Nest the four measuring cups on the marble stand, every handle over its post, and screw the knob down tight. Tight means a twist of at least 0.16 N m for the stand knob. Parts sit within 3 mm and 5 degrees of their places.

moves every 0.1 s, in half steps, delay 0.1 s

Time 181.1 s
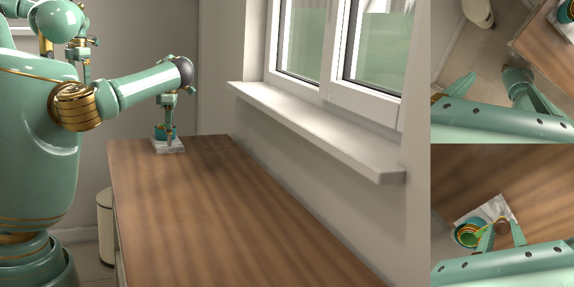C517 R461610646499600500498500400033e476547576 L376573669501600501565500424110e305507659

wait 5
R500498500500506500500
R500498500500514500500
R499498499500520500500
R499498499500520500500
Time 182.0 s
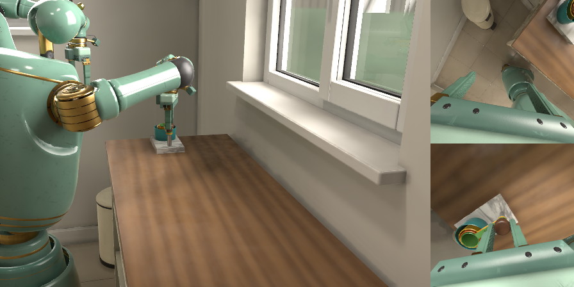C517 R461610646499600500492500400033e476547576 L376573669501600501565500424110e305507659

R499498499500514500500
R500498497500510500500
R501498499500508500500
R501498499500508500500
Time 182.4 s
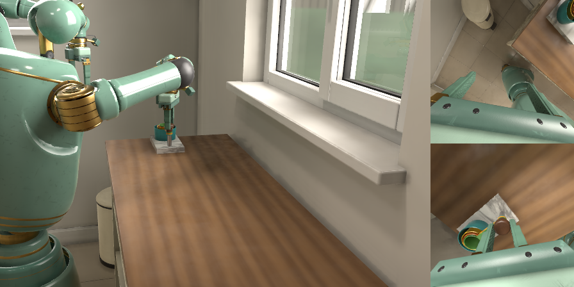C517 R461610646499600500483500401033e476547576 L376573669501600501565500424110e305507659

R499498499500510500500
R499498499500510500500
R499498499500508500500
R499498499500508500500
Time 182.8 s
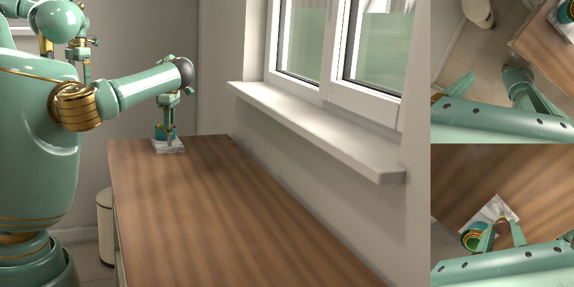C517 R461610646499600500477500403033e476548576 L376573669501600501565500424110e305507659

R499498499500498500500
hold
hold
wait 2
R499498499500498500518
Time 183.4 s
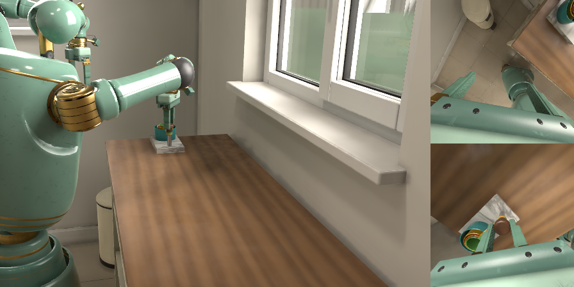C517 R461610646499600500477500403032e476548576 L376573669501600501565500424110e305507659

hold
hold
hold
hold
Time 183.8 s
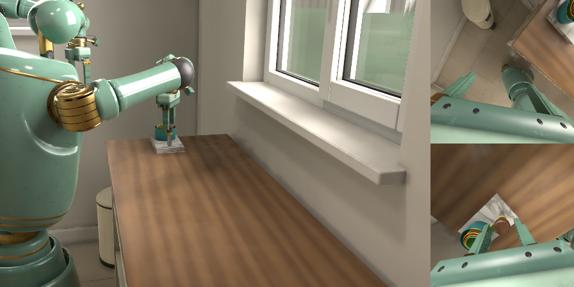C517 R461609646499600500478500402050e476548576 L376573669501600501565500424110e305507659

R501496499500500500530
R501492499
R499486499
R499480499
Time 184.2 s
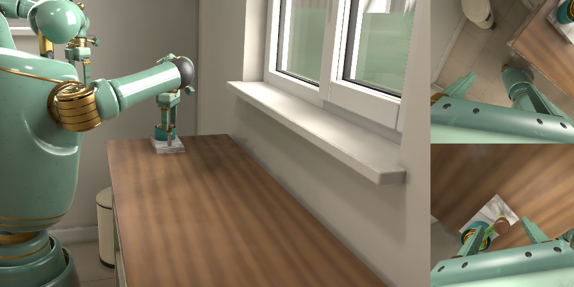C517 R461608646499600500478500403080e476547575 L376573669501600501565500424110e305507659

R497470497
R496464496
R494462495
R494460492
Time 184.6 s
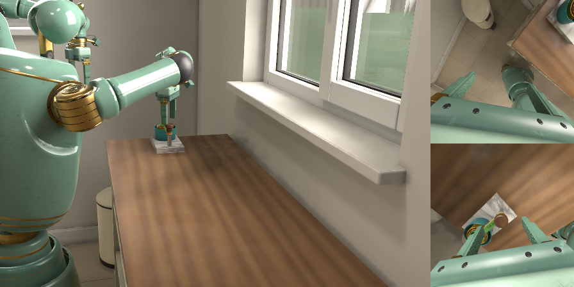C517 R461603646499600500478500402080e475544575 L376573669501600501565500424110e305507659

R492458491
R490460491
R487460488
R485462484
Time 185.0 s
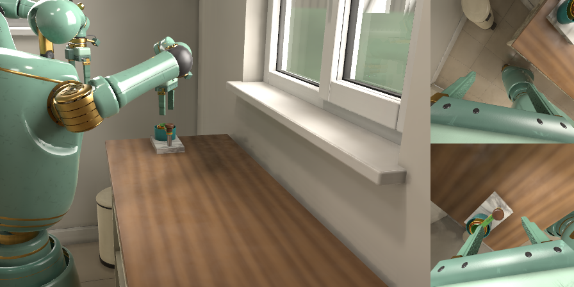C517 R459593644499600500478500402080e475538573 L376573669501600501565500424110e305507659

R485466484
R483472483
R485478484
R486482485501500499500
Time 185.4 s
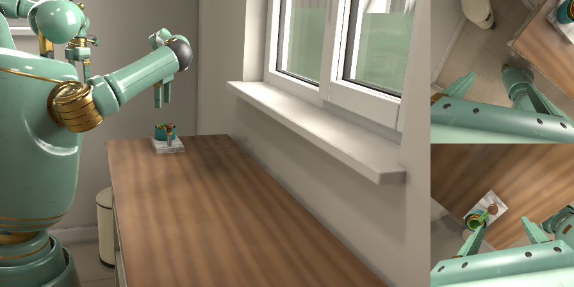C517 R455587641499600500478500403080e475534571 L376573669501600501565500424110e305507659

R491488489
R495492493
hold
hold
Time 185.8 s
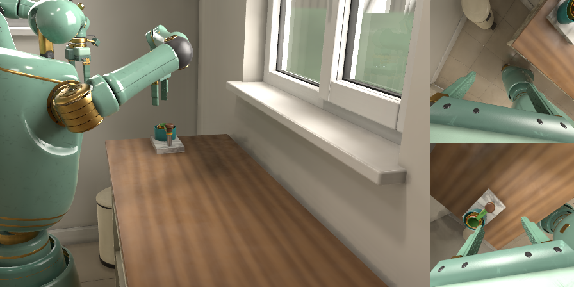C517 R454584639500600501478501402080e475532569 L376573669501600501565500424110e305507659

hold
hold
hold
hold
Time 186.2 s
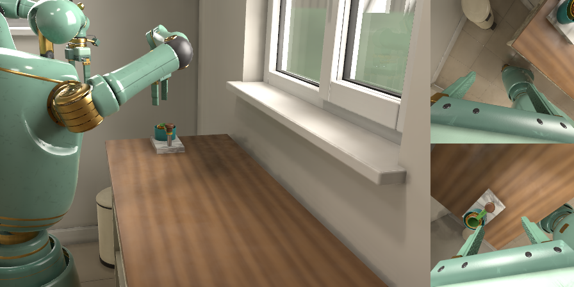C517 R454584639500600501478500402080e475532569 L376573669501600501565500424110e305507659

hold
hold
hold
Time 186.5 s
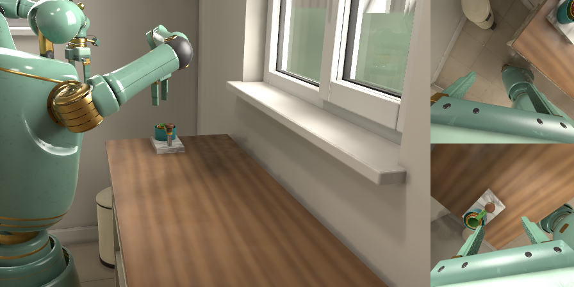C517 R454584639500600501478500402080e475532569 L376573669501600501565500424110e305507659

hold
hold
hold
hold
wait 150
done
